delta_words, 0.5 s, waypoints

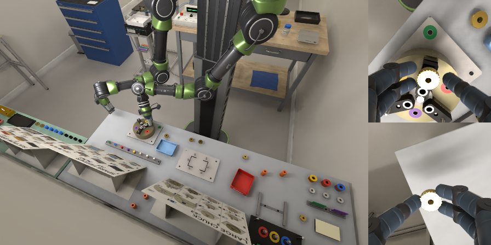R -546 893 754, 0 100 0, 82 0 -57, 17, tips 0 -18 145, 12 16 146, -12 16 146. L -246 868 623, 0 100 0, 30 0 -95, 31, tips 0 25 145, 12 -24 146, -12 -24 147. Base. Camera 1808, -4 81 58, 100 4 0

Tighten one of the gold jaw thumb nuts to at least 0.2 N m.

R right 0 close 15t500509497i500491496m500493498 L right 0 ccw 2 close 8t500496500i500504500m500506499 B500500500
